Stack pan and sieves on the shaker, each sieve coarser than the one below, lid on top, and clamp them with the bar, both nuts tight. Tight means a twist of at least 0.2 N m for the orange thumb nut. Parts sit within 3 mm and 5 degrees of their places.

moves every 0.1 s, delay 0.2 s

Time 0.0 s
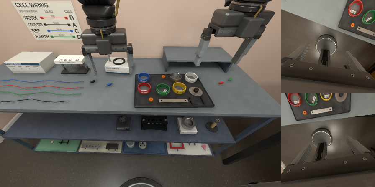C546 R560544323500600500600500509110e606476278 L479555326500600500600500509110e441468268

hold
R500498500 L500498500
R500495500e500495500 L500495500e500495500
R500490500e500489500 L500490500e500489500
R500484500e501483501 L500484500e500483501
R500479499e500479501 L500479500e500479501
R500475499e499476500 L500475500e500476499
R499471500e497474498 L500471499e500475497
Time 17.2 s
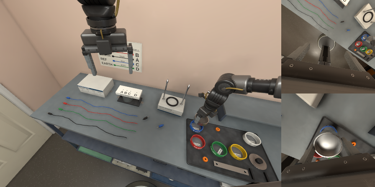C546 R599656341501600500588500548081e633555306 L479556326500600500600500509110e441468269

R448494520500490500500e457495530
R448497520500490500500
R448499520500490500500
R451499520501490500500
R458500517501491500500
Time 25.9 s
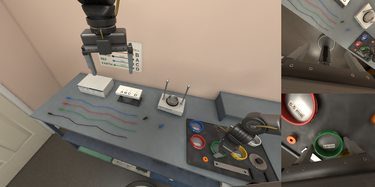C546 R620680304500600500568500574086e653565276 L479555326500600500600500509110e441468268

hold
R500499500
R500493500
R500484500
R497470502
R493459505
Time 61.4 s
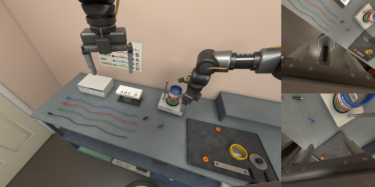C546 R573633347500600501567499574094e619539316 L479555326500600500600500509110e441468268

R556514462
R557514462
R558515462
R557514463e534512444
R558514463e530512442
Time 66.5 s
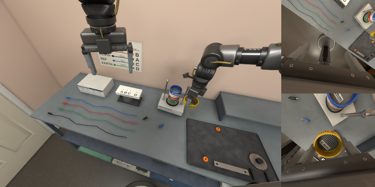C546 R574626356500600500567500574081e615535317 L479555326500600500600500509110e441468268

R483497549e449501518
R499509546e460515515
R510516542
R513517531
R510512520
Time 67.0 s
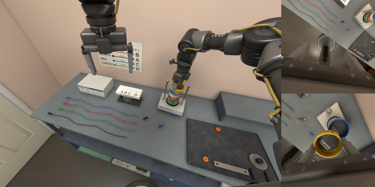C546 R561620379500600499567500574081e589532327 L479555326500600500600500509110e441468268

R506506509
hold
hold
hold
hold
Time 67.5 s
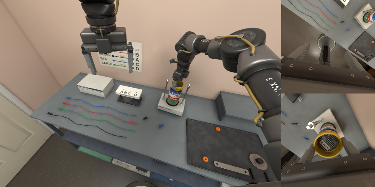C546 R564625388500600500567500574081e580538330 L479555326500600500600500509110e441468268

hold
hold
R500500499
R500500499
hold
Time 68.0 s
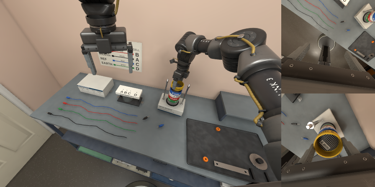C546 R564625388500600500567500574081e580538330 L479555326500600500600500509110e440468268

hold
hold
R500504500
R500507500
R500510500
R500509500
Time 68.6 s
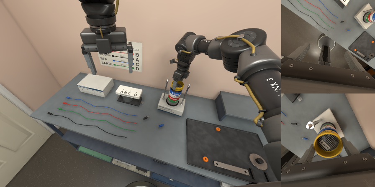C546 R564626388500600500567500574081e581539330 L479555326500600500600500509110e441468268

R500509500
R500506500
R500504499
hold
hold
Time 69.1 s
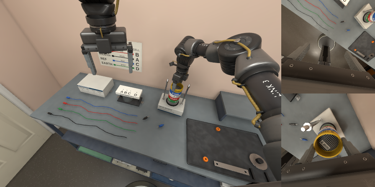C546 R564630388500600500567500574081e580542330 L479555326500600500600500509110e441468268

hold
hold
R500501500500500500513
hold
hold
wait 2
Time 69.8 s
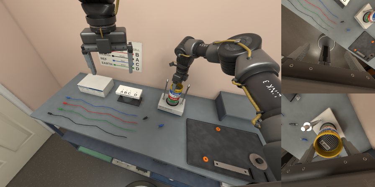C546 R564630388500600500567500574081e581542331 L479555326500600500600500509110e441468268

hold
R500496500
R500489500
R499483495
R498479486
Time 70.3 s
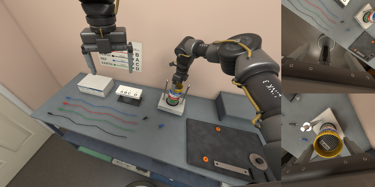C546 R564630388500600500567500574094e581542330 L479555326500600500600500509110e441468268

R496482470
R493489452
R491495438e547488484
R490497431e543490483
R495500430499500500460e538488482
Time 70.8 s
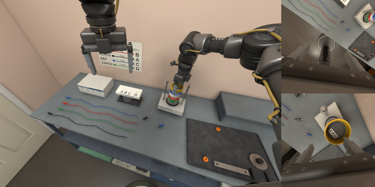C546 R562623374500600500567499574094e593535327 L479555326500600500600500509110e441468268

R507505430499500500460e538491480
R524512438499500500460e543499477
R542519448e551509472
R555525459498500501464e553519468
R561527466e553523463
